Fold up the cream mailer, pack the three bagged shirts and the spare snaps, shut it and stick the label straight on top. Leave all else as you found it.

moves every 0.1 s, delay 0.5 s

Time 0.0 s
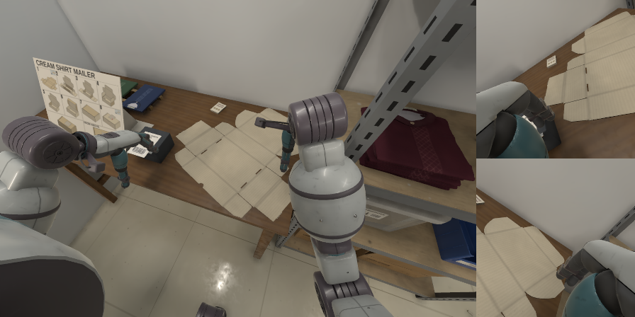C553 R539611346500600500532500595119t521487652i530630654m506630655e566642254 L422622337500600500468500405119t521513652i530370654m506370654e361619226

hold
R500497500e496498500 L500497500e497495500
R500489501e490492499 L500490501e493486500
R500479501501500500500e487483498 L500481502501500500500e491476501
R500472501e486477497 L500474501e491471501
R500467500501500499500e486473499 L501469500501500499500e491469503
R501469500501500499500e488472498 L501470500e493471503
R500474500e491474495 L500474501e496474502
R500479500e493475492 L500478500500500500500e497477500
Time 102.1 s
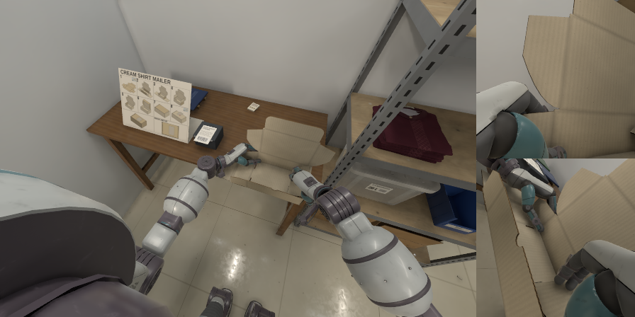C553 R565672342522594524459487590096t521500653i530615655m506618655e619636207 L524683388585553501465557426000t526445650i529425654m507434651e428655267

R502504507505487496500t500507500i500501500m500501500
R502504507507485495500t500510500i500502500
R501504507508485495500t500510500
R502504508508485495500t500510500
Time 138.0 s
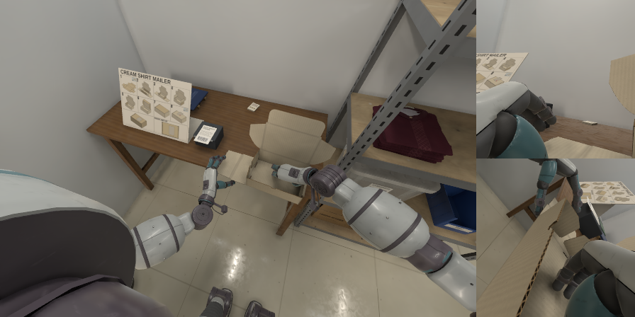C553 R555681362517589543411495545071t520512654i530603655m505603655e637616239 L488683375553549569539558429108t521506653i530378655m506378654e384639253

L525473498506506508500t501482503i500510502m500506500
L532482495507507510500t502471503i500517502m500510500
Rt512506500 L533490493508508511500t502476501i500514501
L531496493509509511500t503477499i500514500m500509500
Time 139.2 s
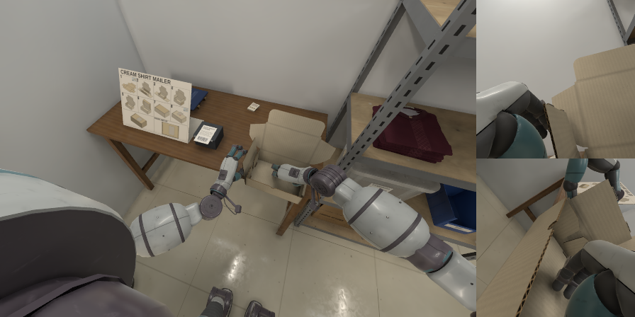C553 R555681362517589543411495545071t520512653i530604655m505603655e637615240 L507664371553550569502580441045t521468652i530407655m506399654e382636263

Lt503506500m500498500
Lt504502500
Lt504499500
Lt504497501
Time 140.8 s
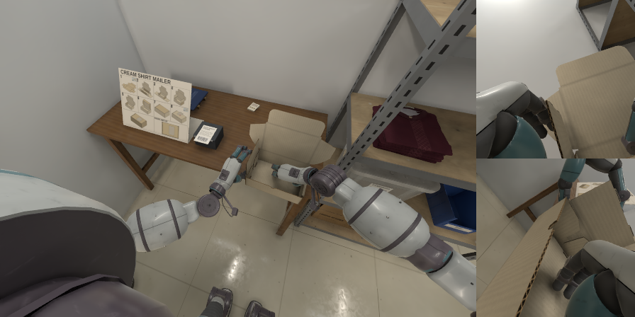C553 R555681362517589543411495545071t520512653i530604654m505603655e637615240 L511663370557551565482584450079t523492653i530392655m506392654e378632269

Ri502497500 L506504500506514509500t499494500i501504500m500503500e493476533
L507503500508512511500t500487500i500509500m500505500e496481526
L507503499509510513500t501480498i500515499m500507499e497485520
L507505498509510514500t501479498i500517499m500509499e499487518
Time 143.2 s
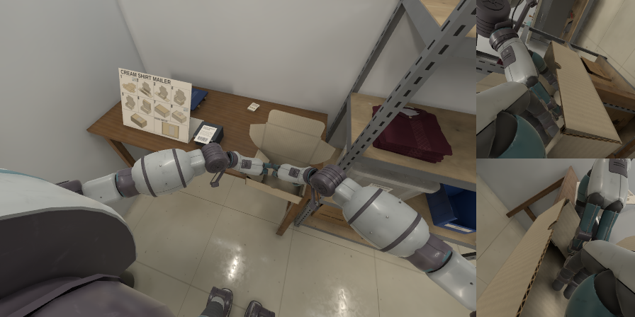C553 R555681362517589543411496545070t520513653i530604654m505603655e637616240 L519675371523580555405507530045t522472653i529406654m506407654e380617305

Li500505499m500503500
Lt500498499i500505499
Lt500499500
Ri502495500
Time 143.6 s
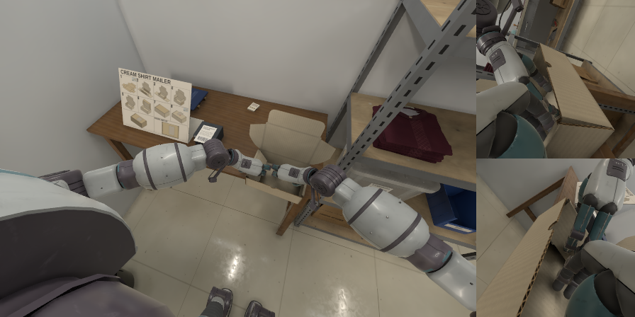C553 R555681362517589543411495545070t520513653i530604654m505603655e637616240 L519675371523581554406505532040t522469653i530408655m506409654e380614309

Lt500499500
L499503502501503502500i500505500m500501500
L497506503504507506500
L495507504506510508500t500499500
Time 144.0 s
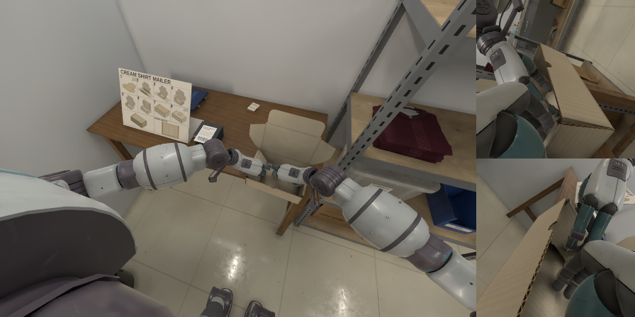C553 R555681362517589543411495545071t520512653i530604654m505603655e637616240 L519675371523581554406505532036t522467652i529409654m506412654e381615309

L494508504506511509500t500498500i500504499m500501500
L494506504505509507500t500498500i500504499m500502500
Lt500497500i500504499
L499502502t500497500i501505500m500502500
Lt500496499i501507499
L499502501498500498500t500495499i500508499m500502500
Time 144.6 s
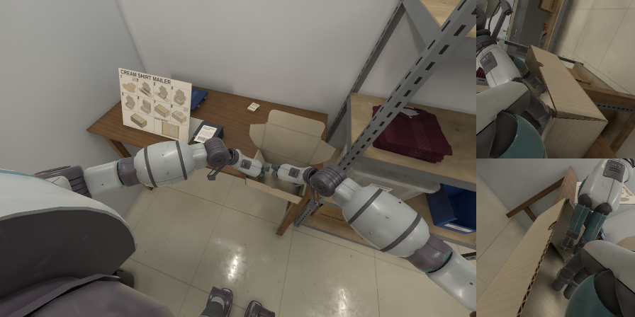C553 R555681362517589543411495545071t520512653i530604654m505603655e637616240 L517677372523579557409496542033t522466652i529412655m506413654e381611313

L498501502495500492500t500495499i500508499m500503500
L497501503492500487500t500495499i500509498m500503499
L496500504491500485500t500495499i500509498m500503499
Rt512506500i501495501 L496499504493500488500t500495499i500510498m500503499
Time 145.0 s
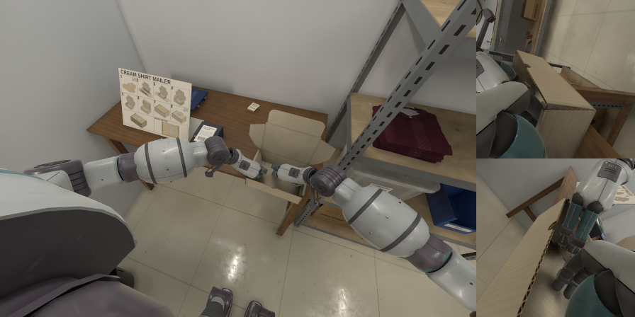C553 R555681362517589543411495545070t520512653i530604654m505603655e637616240 L516678373523578558412490547028t522462652i530413655m506415654e381610314

L498500504497500493500t500495499i500510498
Lt500495499i500511498m500504500
Lt500494498i500511497m500504499
Lt501492498i500512497m500504499
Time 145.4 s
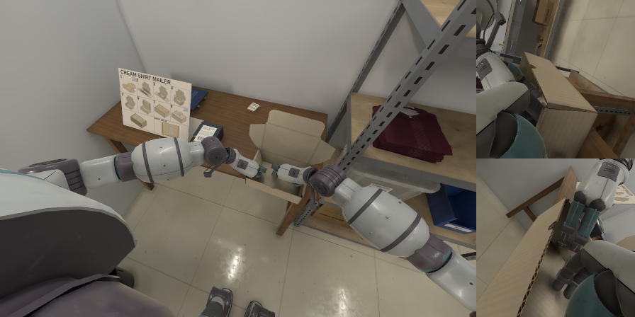C553 R555681362517589543411495545071t520512653i530604654m505603655e637616240 L516678372534579551412507547019t522456651i530416654m506419653e377607314

L499501503t501491497i499513497m500505499
Ri502496500 Lt501490497
Ri502496499 Lt501489496i499514496m500505498
Lt501487496i500515496m500506498
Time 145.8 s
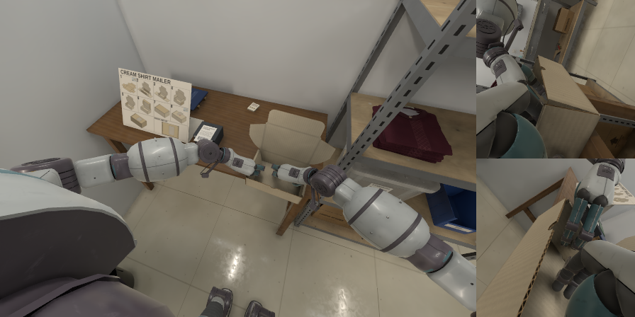C553 R555681362517589543411495545070t520512653i530603655m505603655e637615240 L516677372539578549413514547016t522455651i530417655m506420654e376606313

L501501501501499503500t500494498i500507498m500503499
L505502499504500509500t500501500i500499500m500500501
L509503497507500513500m500499500
L510503497507500514500i500499500m500498500
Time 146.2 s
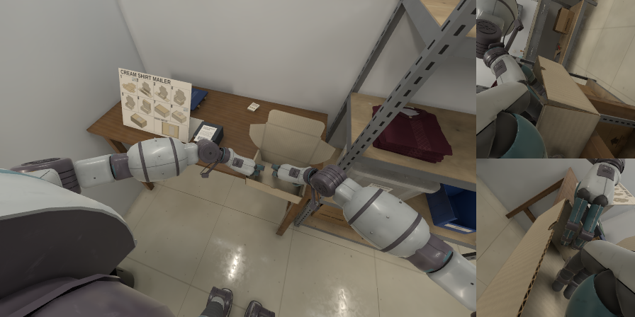C553 R555681362517589543411495545070t520512653i530603655m505603655e637615240 L516677372539578549413514547015t522454651i529418655m506421654e376606313

L507503499505499511500t500494499i500507498m500503499
Rt513507501i501496501 L502501502t502480494i500515496m501507498
L498501503t503470489i500521494m501510497
L496501503500500500500i500519494
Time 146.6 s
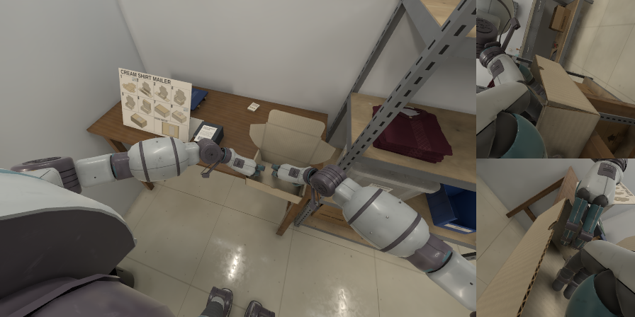C553 R556681362517589543411495545071t520512653i530603654m505603655e637616240 L517677372533578552412505548017t522456651i529417655m506421654e379607315

L498501502i500518494m500506498
Rt513507500i501497500 Lt503477490i500512496m500506498
L501500500498500497500i499513496
L500499500495500491500t503477491m500506498
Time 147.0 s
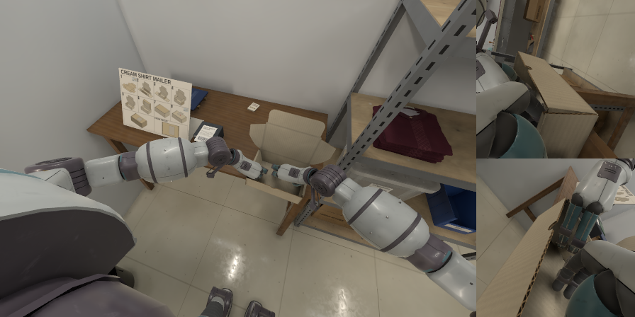C553 R555681362517589543411495545071t520512653i530603655m505603655e637616240 L517678372523578558412491547015t522457652i530419654m506425653e381609316

Ri501497500 L499499501493500487500t503476490i499514495m500507498
L499498502492500486500
L500498503494500489500t504475490i500515495m501509497
Ri502498500 L501498502497500494500
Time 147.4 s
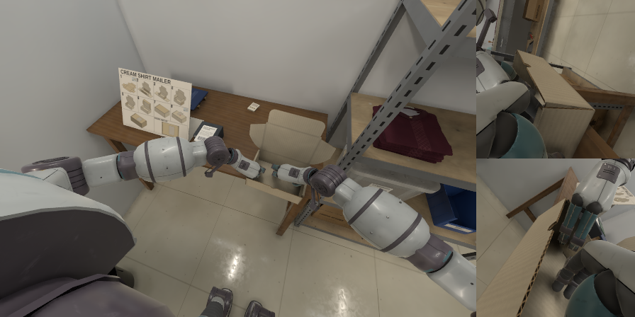C553 R555681362517589543411495545070t520512653i530603655m505603655e637615240 L516678372524578557412493547004t522451650i530426653m506428652e380608315

Lm500511495
L501499501
hold
hold
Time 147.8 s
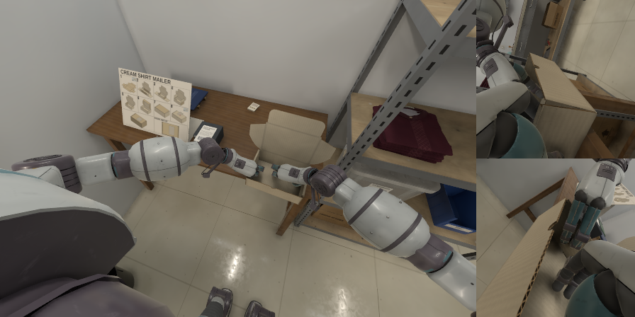C553 R555681362517589543411495545071t520512653i530603655m505603655e637615240 L516678372537578550412512547003t522451651i529427653m506427654e377604315

R499495495497499505500
R496475492494498507500 L502499501500500500500
R493457494494497509500t509504500i500500501 L502500500502500504500
R489452497493497508500t494497500i499502500 L501502498504500509500
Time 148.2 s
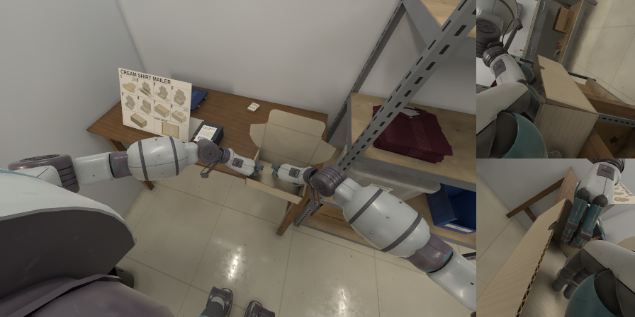C553 R555681362517589543411495545070t521512653i530603654m505603655e637615240 L516678372539578549413514547003t522451651i530427653m505427654e376604314

R481457503493497508500t490495500i498502500 L501504496506500512500
R473462511493497508500t491495500 L501504497506500511500t503481492i500511496m501509496
R466470519492497508500t495497500 L501504499504499507500t502482493i500510497m501507497e505503503
R463478525492496507500t498502500i500499500m500498500 L500503500501499503500t502484494i500509497e503500502
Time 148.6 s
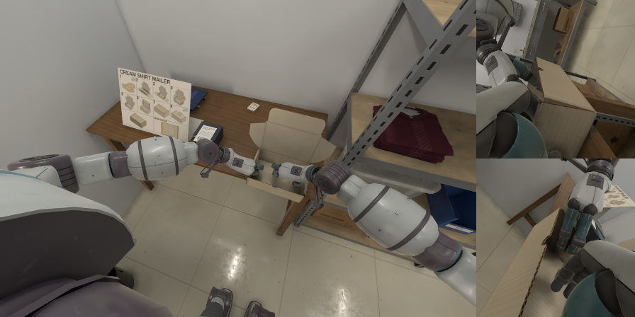C553 R553669359509592537410491543064t532518654i531602655m505603655e640610240 L516677372536578551412509547003t522450651i529427654m505427654e376604314

R461490528493496507500t499505500i500495500m500495500 Le501500501
R462500530494497507500 Lt502480492i500512496
R465516529493498507500t500504500i500495500m500495500 Lt501483493i500509497m500506497
R472522529494498507500t500503500i500495500m500495500 Lt502481493i500510497
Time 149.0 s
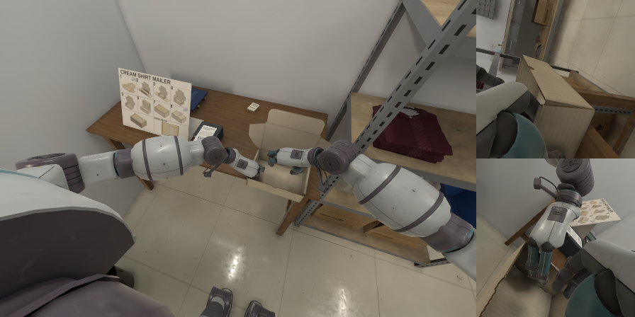C553 R543656363499596530410486541069t522513654i530603655m505603655e639606252 L516677372526578556412496547003t523451651i529426654m506428653e379605316

R484519518496498505500t500504500i500495500m500495500 Lt502478491i500512496m500508496
R494509507i500494500m500495500 Lt503475489i500514495m501509496
Rt500504500i500494500m500495500 Lt503474488i500515494
Rt500504500i500494500m500494500 Lt503473488i500517494m501510495
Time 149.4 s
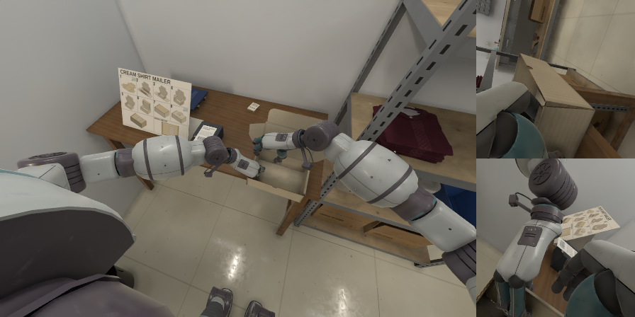C553 R525656376487598518409481538058t522518654i530597655m505597655e628609268 L516677372526578557412495547004t523451651i530426654m506428653e379605316

Rt500505500i500494500m500495500
Rt500505500i500494500m500494500
Rt500505500i500494500m500494500
R501501501t500505500i500494500m500494500
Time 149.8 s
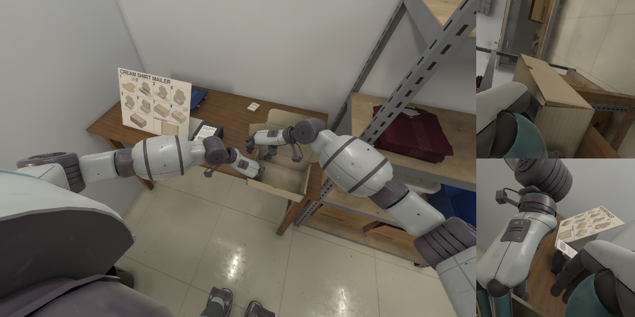C553 R522659379484597516409479537047t522523654i530590655m505590655e622611273 L516677372526578557412495547003t523450651i530426654m506428653e379605317

Rt499506500i500494500m500494500
Rt499506500i500494500m500494500
Rt500506500i500494500m500494500
Rt500506500i500493500m500494500
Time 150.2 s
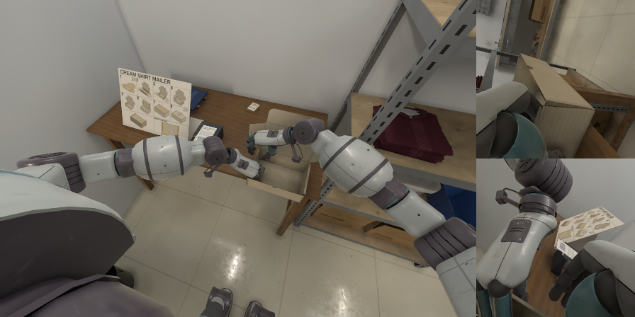C553 R522659379484597516409479537034t522528654i529582655m505583655e622611273 L516677372526578556412495547003t523450651i530426654m506428653e379605316

Rt500506500i500493500m500494500
Rt500506500i500493500m500494500
Rt500506499i500493499m500494499
Rt500506499m500494499
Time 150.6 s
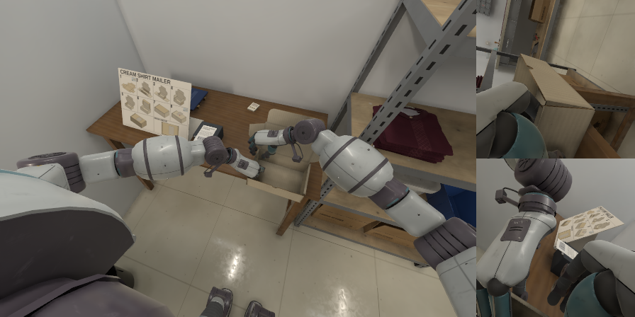C553 R523659379484597516410479537021t521535654i529576655m505576655e622611273 L516677372526578556412495547003t523450651i530426654m506428653e379605316

R501502499t500501500i500505500m500504500
R507506498500499499500t500496500i500511500m500510500
R511511496499497498500t500492500i500513500m500513500
R509512497t500493500i500509500
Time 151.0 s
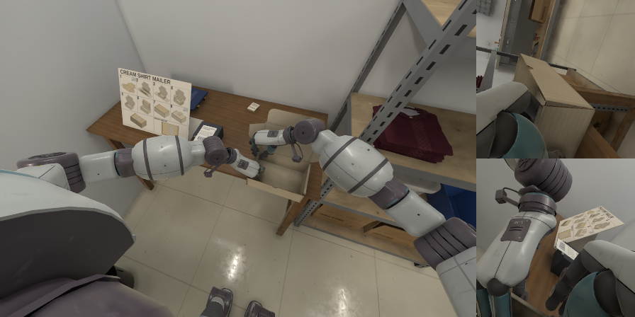C553 R523659379484597516410479537003t522543653i529566655m505567654e622611273 L516677372526578556412495547003t523450651i530426654m506428653e379605316

R503512498
R500511499
R500513500
R500517500
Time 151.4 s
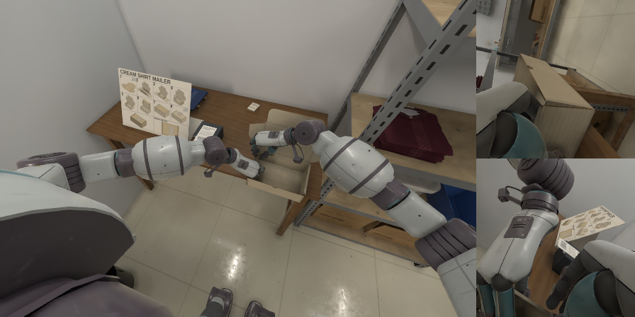C553 R525661378485598515409480536014t522541653i529575654m505576654e623611272 L516677372526578556412495547003t523450651i530426654m506428653e379605316

R501520500i501502501 Lt501481492i499511496m500507497
R501520500 L499502500t501494498i500503499m500502499
Ri501503502 L498502501t501500500i501500500m500499500
L498502501t501501500i501500500
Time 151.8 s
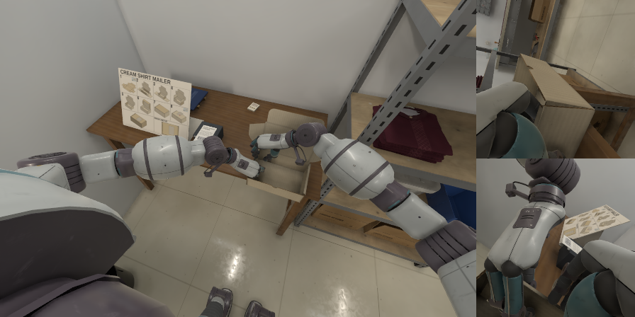C553 R526664379484598515408480535022t522537653i529578654m505580654e622612272 L516678373526578557412495547003t523450651i530426654m506428653e379605317

Li500500499m500499500
Ri501501501 Lt501500500i500500499
Lt500502500i500497500m500497500
Ri501495500 Lt500509500i499493500m500493500
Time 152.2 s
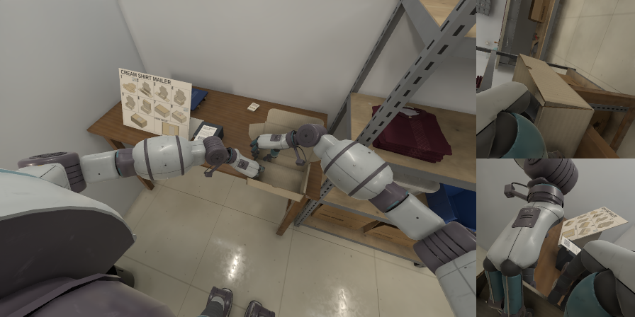C553 R525664379482597515409477535023t522536653i530580654m505580654e622613272 L516678373525579556412495547006t522452652i531424654m506427654e379605317

Ri501490499 Lt499511500i499491500
Ri500486498 Lt498511501i499492501m500496501
Ri500483497 Lt499504501m500498501
R503515498i500481496 Lt499498501i500499501m500501501
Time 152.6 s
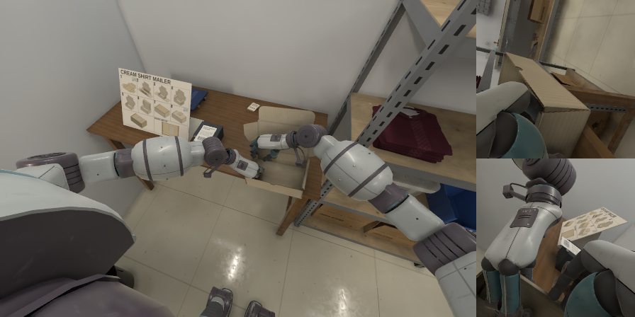C553 R525665379481597516409477535028t522536653i530590656m505580654e622613271 L515678372525579556412495547012t523456652i531422654m506425654e379605317

R506513498i500479496 L503500501t500495500i500505500m500502500
R508511497i500478495 L505500500t500495500i500506500m500504500
R509510497i500480495 L506500499i500507500
R506510498 L505501499i500506500
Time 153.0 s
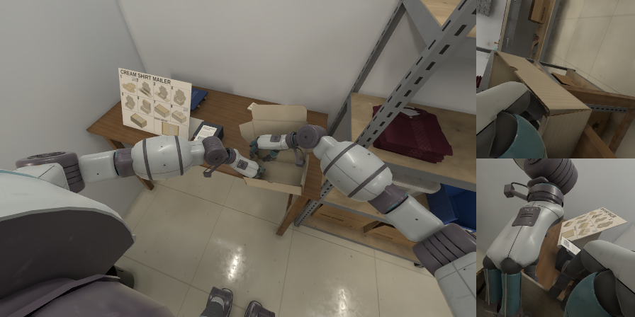C553 R525665379481597516409476535029t522536653i530591657m505580654e622614271 L515678372526579556412495547030t521466653i530413655m506419654e379605317

R505507498e504494502 L503501501t500496499i500504499m500502499
R503503499i500492498 Lt499500500i500502500m499500500
R500489501i500508503 Lt500501500m500499500
R500488500i500512503
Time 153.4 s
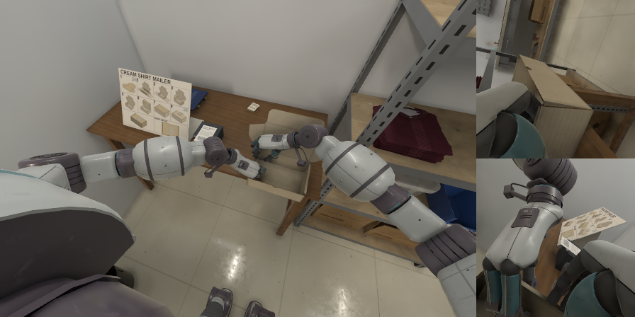C553 R527664378482597515409478535022t522536653i530578654m505580654e623613270 L517678371526579556412495547019t522461653i530420655m506423655e380606317

R500494499 L499502498
hold
hold
R500502499
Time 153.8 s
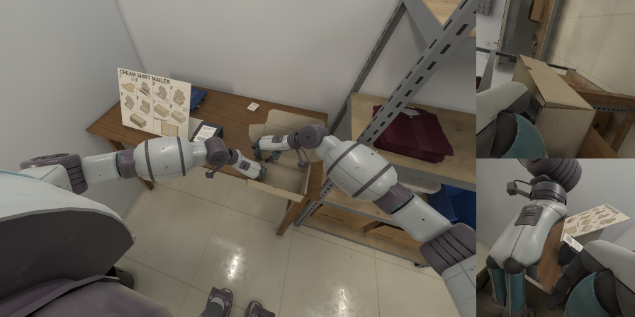C553 R528663377485598515408481535020t522536653i530573653m505580654e624611270 L518678371526578557412495547017t521461653i530423655m506423654e380606316

hold
hold
R499502498 L500502498
L500502497
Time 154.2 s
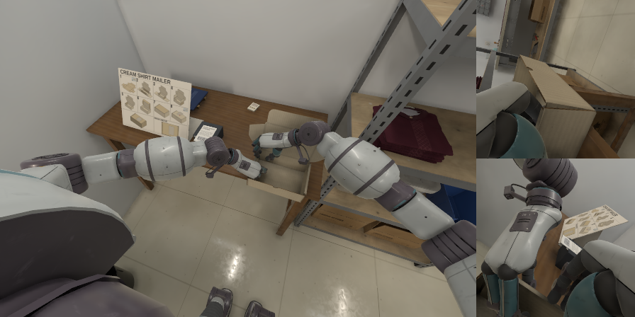C553 R528662377485598515408481535023t522536653i530579654m505580654e625610271 L518678371526578557412495547018t521461653i530423655m506423654e380606316

L500501498
hold
hold
R501483493500503500500t500498500i500502500m500502500 L498501500499498499500t500498500i500504500m500502500
R503465485499506500500t500494500i500506500m500506500 L497500500499496499500t500495500i500507500m500505500
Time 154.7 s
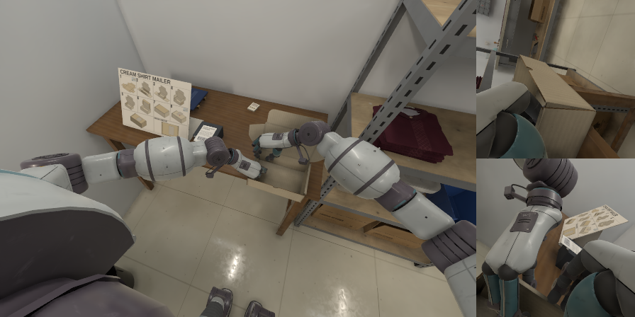C553 R528662377485598515408481535023t522536653i530579654m505580654e625610271 L518678371526578557412495547018t521461653i530423655m506423654e380606316

R507456477498510500500t500491500i500509500m500509500 L497499500i500507499
R508463472497514500500t500489500i500510500m500510500 Lt500496500i500502499m500505500
R511468469496517500500t500489500i500511500m500510500 L498502501t500501500m500505500
R514470467496518499500t500489500i500511500m500511500 L496501505m500505500
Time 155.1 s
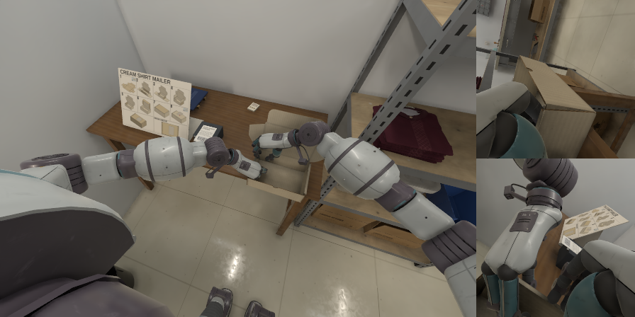C553 R528662377485598515408481535023t522536653i530579654m505580654e626610270 L518678371526578556412495547018t521461653i530423655m506423654e380606316

R515472466496517499500t500489500i500511500m500511500 L490501510500499500500m500505500
R515472466496517500500t500489500i500511500m500511500 L486501514t501487497i500507498m500502499
R513471467496517500500t500489500i500511500m501511500 L481501519t503474491i500514494m500505496
R510469469496517499500t500489500i500510500m501511500 L478500522t504467486i499519492m501509494
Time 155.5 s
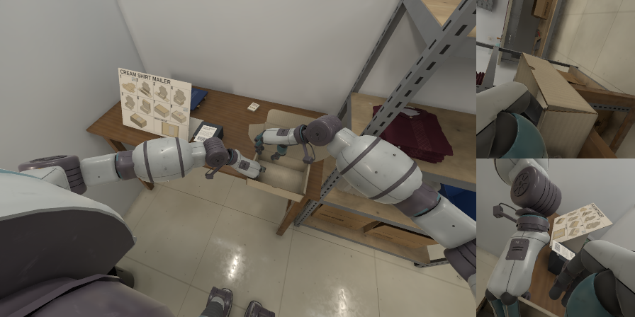C553 R531643366489598514417483553047t521524653i530592654m505592654e635605262 L517677371524579557410496544009t521457653i530428655m506430655e379607315

R503464476496517499500t500489500i500510500m500511500 L475500525t504470487
R495459484496517499500t500489500i500510500m500510500 L474501527m501511495
R486457492496517499500t500489500i500511500m500510500 L472502528500499500500i500519492
R482459498496516499500t500489499i499509500m500511500 L472502527
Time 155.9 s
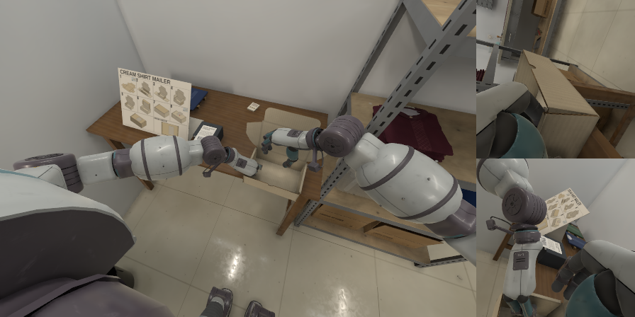C553 R537633353492599512431486571072t521512653i530605654m505604654e642602251 L512678376524579557410496543005t522456653i530430654m506431655e376603316

R486473501497511499500t500490498i500510499m500511500 L473501526
Rt500490497i500510497m500511498 L476500524
Rt500489495i500510495m500510496 L481500520500499500500
Rt500489494i500510494m500511494 L485500516
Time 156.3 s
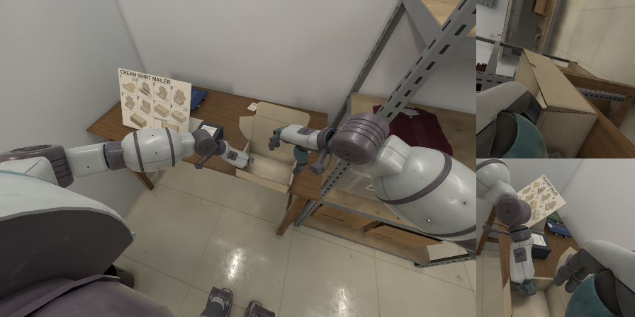C553 R537615344495600509453490588104t521496653i530620654m506620654e642600255 L501678387524579557410496543003t522454652i528430654m506431654e372596318

Rt497490494i500512492m500510494 L489501512
Rt500494496i500506495 L492501507t502478492i501515494m500508496
Ri500506495 L496501504t501492498i501505499m500503499
Ri500504497 Lt500501500i499500500m500499500
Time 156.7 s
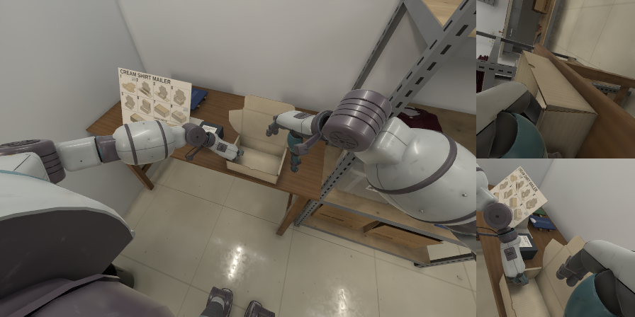C553 R534608343497600506462493592119t521483650i530631653m506634652e638600262 L491678397524579557409497542003t521454652i528430654m506431654e371594317

Li499499500
L500501500m500499500
Lt500500499i500499500m500499500
Lt500502500i500497500m500497500
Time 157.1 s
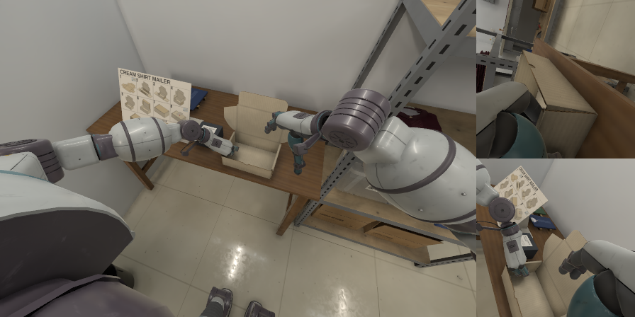C553 R534608344497600506461493592119t521473645i530640647m506644647e638600263 L488678400523579557409497542004t521454653i529429654m506431654e370593317

Lt500507500i501492500m500492500
Lt500508501i502490500m500492500
Li502494500m500494500
Li501499500
